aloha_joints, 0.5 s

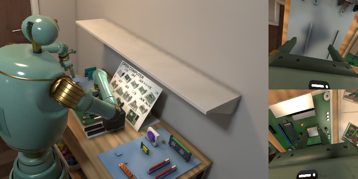R joints 55 10 -61 94 98 -136 43, 445 -21 51, 0 0 -100, 96 -28 0, 39. L joints 50 64 -45 118 96 -104 67, 468 320 123, 25 -4 -97, -17 -98 0, 110. Torso joints 299. Base. Camera -404 -942 964, 68 51 -53, 66 -75 11
[0.868, 1.110, -0.788, 2.063, 1.681, -1.816, 1.177, 1.00, 0.968, 0.172, -1.067, 1.639, 1.709, -2.376, 0.758, 0.36, 0.299, 0.000, 0.000, 0.000]

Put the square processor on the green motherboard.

[0.868, 1.110, -0.788, 2.063, 1.681, -1.816, 1.176, 1.00, 0.965, 0.170, -1.066, 1.633, 1.703, -2.372, 0.751, 0.00, 0.299, 0.000, 0.000, 0.000]
